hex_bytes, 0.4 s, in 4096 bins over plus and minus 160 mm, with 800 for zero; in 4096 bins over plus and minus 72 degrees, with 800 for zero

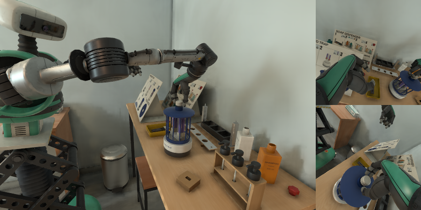R 94 202 657, -1 100 2, -52 -2 85, 37, tips 15 21 124, 24 72 125, 6 72 125, -10 40 66, -21 39 59. L -120 117 908, 51 64 -57, -75 0 -67, 17, tips 15 -25 124, 16 -69 125, 7 -43 74, -10 -40 66, -22 -39 60. Camera 442, 0 31 95, 100 0 0

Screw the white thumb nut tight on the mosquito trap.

7FF801800800800800A3C7FF81F8008007E68008007E98038008008008008008007FF8007FF800800800D35800800800800800800800800800800800800800800800
